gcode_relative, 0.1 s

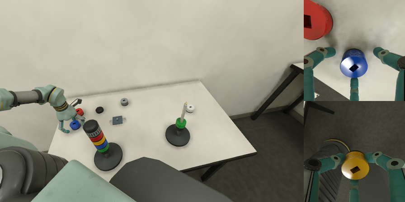R 314 -487 1094, 0 0 -100, -76 -64 -1, 43, tips 0 -28 146, 26 15 146, -27 16 146. L 264 639 763, 0 0 -100, 49 -87 0, 81, tips 0 49 147, 42 -24 147, -42 -24 147. Base. Head 28 45. Camera 95 39 1394, 62 33 -71, 47 -88 0

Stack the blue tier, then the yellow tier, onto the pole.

T1 G91 G1 X0.0 Y0.0 Z0.0 A0.0 B0.0 C0.0 S28.1
T2 G91 G1 X0.0 Y0.0 Z0.0 A0.0 B0.0 C0.0 S79.2
T2 M100 (thumb) 0.0 -2.0 0.0
T2 M100 (index) -1.9 0.7 -0.4
T2 M100 (middle) 2.0 1.1 0.0
